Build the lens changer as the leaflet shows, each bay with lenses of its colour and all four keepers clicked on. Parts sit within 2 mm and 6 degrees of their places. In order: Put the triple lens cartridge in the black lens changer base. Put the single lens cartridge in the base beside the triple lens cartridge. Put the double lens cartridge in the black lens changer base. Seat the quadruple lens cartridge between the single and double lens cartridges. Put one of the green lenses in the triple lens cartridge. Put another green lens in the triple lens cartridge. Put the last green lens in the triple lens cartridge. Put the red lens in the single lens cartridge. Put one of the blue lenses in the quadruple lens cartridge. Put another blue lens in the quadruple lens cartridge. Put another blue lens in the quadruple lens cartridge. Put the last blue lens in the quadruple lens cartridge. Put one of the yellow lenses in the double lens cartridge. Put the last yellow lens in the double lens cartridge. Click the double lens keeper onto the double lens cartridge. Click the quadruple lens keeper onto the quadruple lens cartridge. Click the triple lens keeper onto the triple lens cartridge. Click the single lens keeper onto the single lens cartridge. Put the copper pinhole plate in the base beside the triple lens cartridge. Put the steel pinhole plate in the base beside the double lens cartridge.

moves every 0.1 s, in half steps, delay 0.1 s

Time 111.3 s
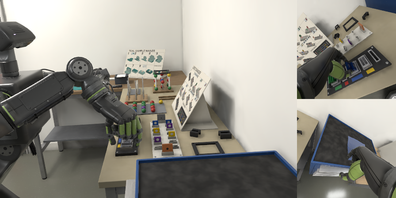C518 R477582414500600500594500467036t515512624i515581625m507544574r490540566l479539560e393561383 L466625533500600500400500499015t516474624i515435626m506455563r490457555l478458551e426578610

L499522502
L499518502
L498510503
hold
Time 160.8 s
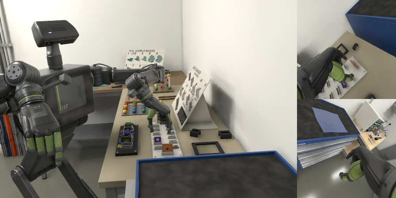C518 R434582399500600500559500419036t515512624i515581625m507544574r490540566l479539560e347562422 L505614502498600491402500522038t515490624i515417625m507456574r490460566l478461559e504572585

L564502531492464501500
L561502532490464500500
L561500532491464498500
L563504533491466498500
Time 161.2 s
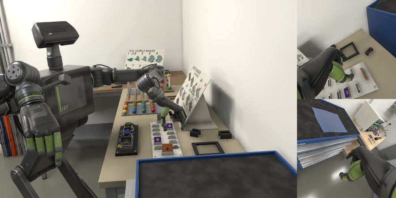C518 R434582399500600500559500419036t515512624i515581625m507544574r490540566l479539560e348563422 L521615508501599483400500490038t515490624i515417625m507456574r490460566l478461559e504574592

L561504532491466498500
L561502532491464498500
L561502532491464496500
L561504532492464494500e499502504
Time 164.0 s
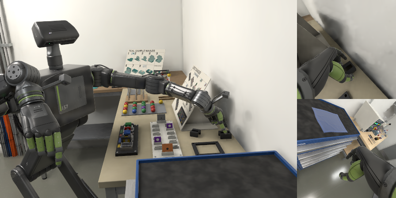C518 R434582399500600500559500419036t515512624i515581625m507544574r490540566l479539560e347563422 L580631534543589487470500405038t515490624i515417625m507456574r490460566l478461559e502583574

L494528511
L496528509
L496522505
L498512503
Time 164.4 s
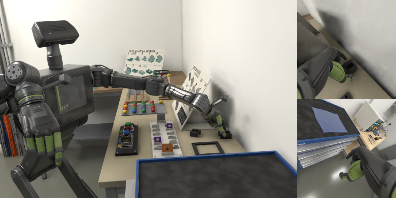C518 R434582399500600500559500419036t515512624i515581625m507544574r490540566l479539560e347563422 L580636535543589487470500405038t515490624i515417625m507456574r490460566l478461559e501586575

hold
hold
Lt500495500i500505500
L499500502
Lt500495500i500505500
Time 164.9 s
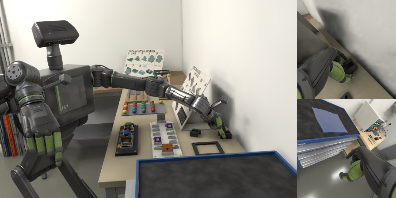C518 R434582399500600500559500419036t515512624i515581625m507544574r490540566l479539560e347563422 L580637535543589487470500405035t515488624i515420625m507456574r490460566l478461559e501586575

Lt500496500i500505500
Lt500496500i500505500
Li500505500
hold
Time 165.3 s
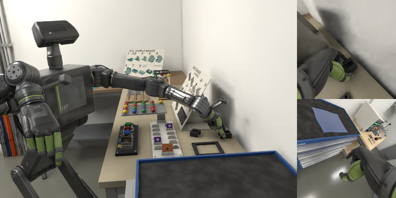C518 R434582399500600500559500419036t515512624i515581625m507544574r490540566l479539560e347563422 L580638535543589487470500405028t515484624i515425625m507456574r490460566l478461559e501586575

L500494503t501489498i501511498m500500498r500500498l501500498
L500476503t501481496i502518496m500500497r500500497
L499454502t502479495i503520495m500500497r500500497l501499497
L496426502498500499500t502478495i503522494m500500497r500500497
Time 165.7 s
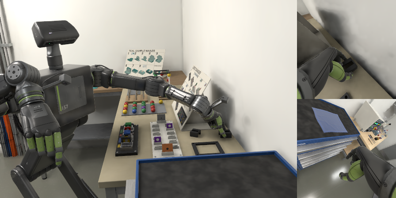C518 R434582399500600500559500419036t515512624i515581625m507544574r490540566l479539560e347563422 L580634535543589487470500405025t515481624i515426625m507456572r490460564l479461558e502584576

L491408498m500500497r500500497l501500498e507454510
L470422480m500500497r500500497l500500498e504460498
L444448458m500500497r500500497l500500498e500478487
L428474443e497492478
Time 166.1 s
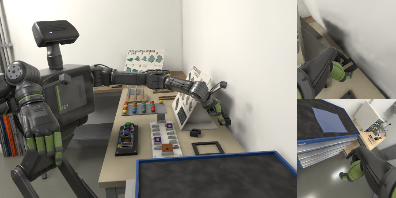C518 R434582400500600500559500419036t515512624i515581625m507544574r490540566l479539560e347562422 L577619533544589486470500405025t515481624i515427625m507456568r490460561l479460555e503577577

L420492437m500500497r500499497l500499498
L417500437
L422500441499502502500m500500497l500499498
L435500450499514502500
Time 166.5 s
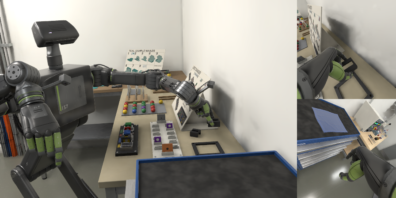C518 R434582399500600500559500419036t515512624i515581625m507544574r490540566l479539560e347562422 L558616518544589486470500405025t515481624i515427625m507456565r490459557l479459552e501578570

L451498465500526500500m500499498r499499499l500499499
R499496504 L459498474500532500500
L461500475502534501500e503498515
L461500472502534501500r500498499e503494512
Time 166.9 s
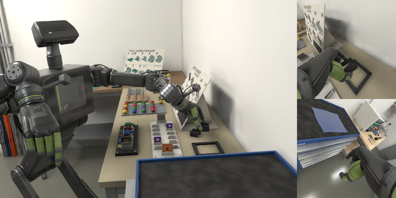C518 R434582399500600500559500419036t515512624i515581625m507544574r490540566l479539560e347562422 L546616509540589478452500412025t515481624i515427625m507455562r490458556l478458551e502579573

L462498471499536502500
L462498474499536502500
L462498474500534500500
L462498474500534500500
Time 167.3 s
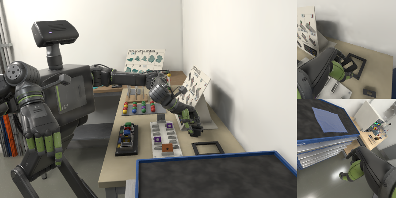C518 R434582399500600500559500419036t515512624i515581625m507544574r490540566l479539560e347562422 L537616502532589468430500429025t515481624i515427625m507455562r490457556l478458551e502579576

L462498474499534502500
L463498472499534502500e502498511
L462498471500536500500e501496508
L463498472500536500500e502494507
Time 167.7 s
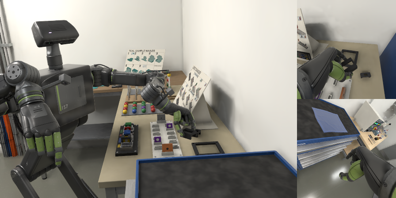C518 R434582399500600500559500419036t515512624i515581625m507544574r490540566l479539560e347562422 L530616496524589461415500447025t515481624i515427625m507455562r490457556l478458551e503579577

L462498474500534500500
L462496474498534499500
L463494472497534500500
L463498472499536502500
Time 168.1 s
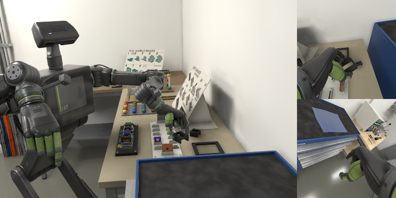C518 R434582399500600500559500419036t515512624i515581625m507544574r490540566l479539560e348563422 L521616489513589457404500471025t515481624i515427625m507455562r490457556l478458551e503578579

L465498471500536500500
L463498472500534500500
L462500471499534502500e500496497
L463506472499534502500
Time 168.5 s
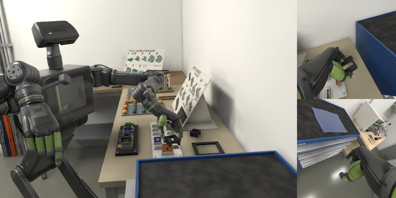C518 R434582399500600500559500419036t515512624i515581625m507544574r490540566l479539560e347563422 L511616481499589455400500501025t515481624i515427625m507455562r490457556l478458551e503578579

L468516476498536499500
L479532484498536499500
L490542493500534500500
L497546498500534500500
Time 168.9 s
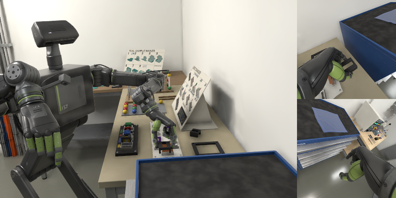C518 R434582399500600500559500419036t515512624i515581625m507544574r490540566l479539560e347562422 L505621476487589457404500528025t515481624i515427625m507455562r490457556l478458551e503582581

L500546503497532500500
L500542503499524502500e499512514
L502538504500512500500
L500526503
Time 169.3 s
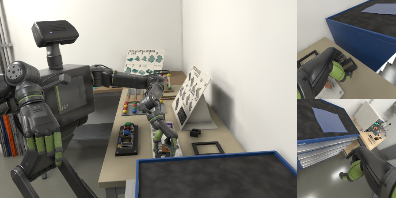C518 R434582399500600500559500419036t515512624i515581625m507544574r490540566l479539560e347562422 L505631476478589460411500546025t515481624i515427625m507455562r490457556l478458551e503585584

L500518503
L499506502
hold
hold
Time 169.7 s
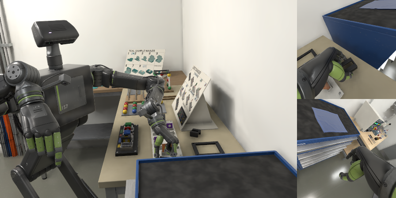C518 R434582399500600500559500419036t515512624i515581625m507544574r490540566l479539560e347562422 L505635475478589460412500548025t515481624i515427625m507455562r490457556l478458551e502587584

hold
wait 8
L499504504500496500500
L498510503498492499500
L498510503498494499500
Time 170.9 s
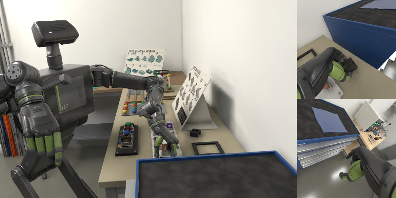C518 R434582399500600500559500419036t515512624i515581625m507544574r490540566l479539560e347562422 L505636476479589460411500546025t515481624i515427625m507455562r490457556l478458551e502588584

L498506503
L500502503
hold
hold
Rt500499500i500501500 L499502502t503484497i502516496
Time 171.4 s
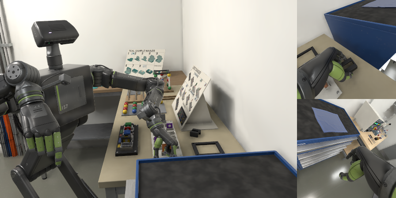C518 R434582399500600500559500419036t515512624i515581625m507544574r490540566l479539560e347562422 L504637476480589459410501544025t515481624i515427625m507455562r490457556l478458551e502589584

Lt501494499i501506499
Lt500501500i500499500
Lt499503500i500497500
Lt500505500i500495500
